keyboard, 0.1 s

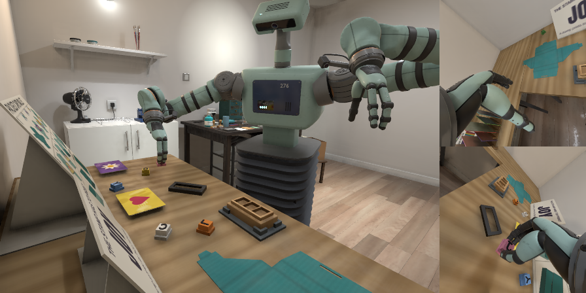R -177 207 675, 0 100 0, 38 0 -92, 21, tips 13 22 104, 18 55 105, 4 55 105. L 299 48 465, 0 100 0, 9 0 100, 81, tips 13 10 103, 18 -89 104, 3 -90 105. Base. Camera 290, 1 24 97, 100 -3 0

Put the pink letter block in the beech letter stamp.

R> d19 r2 s14 e6 j1 x15
